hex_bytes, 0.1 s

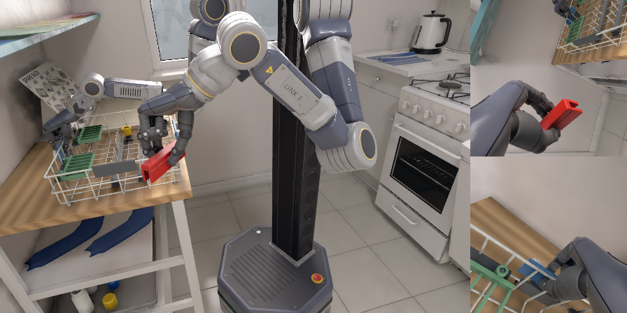R -587 413 823, -16 99 -5, -95 -17 -27, 0, tips 15 40 125, 16 55 126, 6 45 64, -10 43 57, -21 42 51. L -141 249 447, -23 93 -28, 92 11 -38, 15, tips 16 -31 124, 24 -60 126, 6 -61 125, -10 -43 56, -22 -41 51. Base. Camera 1328, -3 50 87, 100 6 0

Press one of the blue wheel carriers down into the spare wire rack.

8057FA802800800800FFF800800800800800800800800800800800800800800800800800800800800800FFF800800800800800800800800800800800800800800800800800800
